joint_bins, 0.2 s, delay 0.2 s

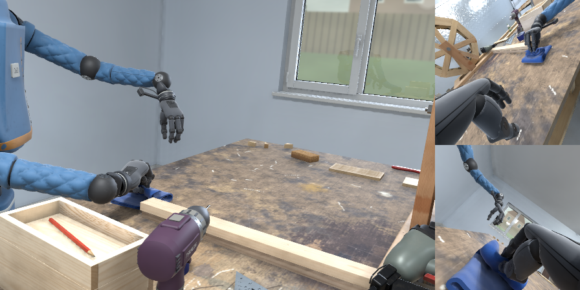R joints 8 22 1 74 112 -60 -98, 496 -238 52, 45 60 -67, 40 54 74, 1, tips 17 29 123, 24 48 124, 6 47 124, -14 42 56. L joints 66 18 -64 55 85 -59 -44, 615 81 125, 0 -1 -100, -36 93 0, 42, tips 17 -17 123, 26 -76 125, 6 -76 125, -13 -41 67. Torso joints 433. Camera 386 -1412 453, 26 94 -22, 97 -25 7

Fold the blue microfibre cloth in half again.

128 128 128 128 128 128 128 35 126 113 133 129 143 131 128 144 132 128 126 131 128 128 128 128 128 128 128 113 128 128 128 128 128 128 128 128 128 128 128 128 128
